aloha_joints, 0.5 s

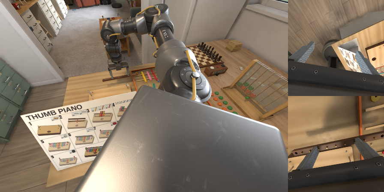R joints 104 66 -116 92 -76 5 -14, 470 -536 879, 0 0 -100, -77 -64 1, 99. L joints 127 -10 -141 44 -84 65 129, 624 108 1169, 0 0 -100, 0 -100 0, 110. Torso joints 703. Head -66 52. Camera 81 -69 1392, 25 -56 -79, -91 -41 0
[2.220, -0.180, -2.463, 0.762, -1.464, 1.139, 2.259, 1.00, 1.809, 1.146, -2.030, 1.601, -1.331, 0.088, -0.248, 0.90, 0.703, -1.153, 0.906]

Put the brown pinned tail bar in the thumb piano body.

[2.225, -0.189, -2.483, 0.758, -1.456, 1.161, 2.258, 1.00, 1.828, 0.985, -2.078, 1.693, -1.267, 0.105, 0.000, 0.81, 0.701, -1.151, 0.906]
